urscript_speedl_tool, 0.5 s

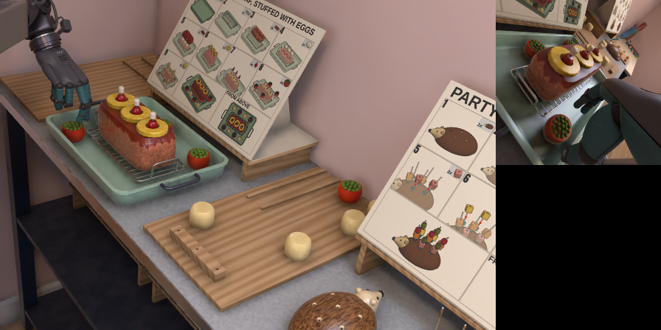R -307 653 1227, -3 100 -4, 83 0 -56, 57, tips 15 11 122, 24 83 123, 6 83 122, -8 31 78, -18 32 70. Base. Camera 731, 6 52 85, 99 -12 0

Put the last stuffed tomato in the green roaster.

speedl(in_tool([0.000, -0.001, -0.016, 0.00, 0.00, 0.00]), a=5)
rq_move(97)
set_thumb([0.000, 0.000, 0.000])
set_index([0.000, 0.000, 0.000])
set_middle([0.000, 0.000, 0.000])
set_ring([0.000, 0.000, 0.000])
set_little([0.000, 0.000, 0.000])
set_base([0.000, 0.000, 0.000])
